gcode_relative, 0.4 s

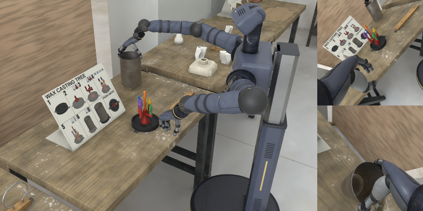R 734 -325 996, -9 0 -100, 100 -4 -9, 96, tips 15 -20 119, 21 119 115, 4 118 119, -12 114 117, -28 110 98. L 342 300 962, 0 0 -100, -82 57 0, 30, tips 15 -24 124, 24 -69 126, 6 -70 125, -10 -41 66, -21 -39 60. Base. Camera 94 1525 1887, 21 -82 -54, -97 -25 0

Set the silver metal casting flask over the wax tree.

T1 M100 (thumb) -0.8 -1.1 0.0
T1 M100 (index) -0.1 1.0 0.0
T1 M100 (ring) -0.6 -1.0 0.4
T2 G91 G1 X0.0 Y0.0 Z0.0 A0.0 B0.0 C0.0 S30.3
